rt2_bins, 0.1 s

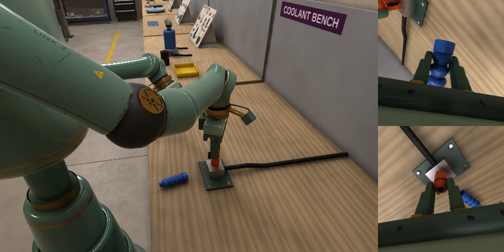R 453 -27 952, 0 0 -100, -47 -88 0, 22. L 414 166 960, 46 -46 -76, -16 80 -58, 31. Base. Camera 272 -537 1388, 17 82 -54, 97 -23 -3

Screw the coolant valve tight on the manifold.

0 128 128 128 128 128 85 254 128 128 128 128 128 128 255 128 128 128
